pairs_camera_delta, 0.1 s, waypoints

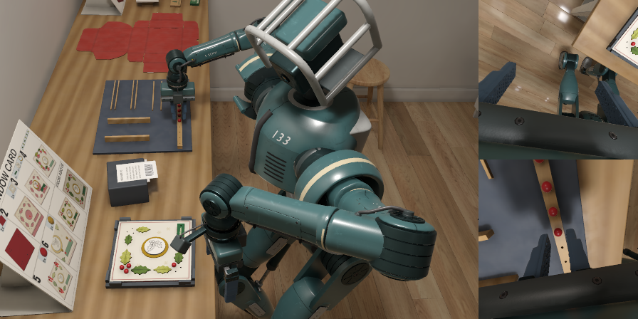R -206 -151 1757, -4 76 65, 99 -4 10, 23. L -37 220 1010, -4 76 65, -33 -62 71, 110. Base. Camera 1084, 4 -76 -65

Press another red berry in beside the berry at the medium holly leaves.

R: position x=+0 y=+9 z=+8 rotation rx=+0.1 ry=+0.0 rz=+0.1 | L: position x=+0 y=+0 z=+0 | base forward=+0 left=+0 turn_left=+0.0
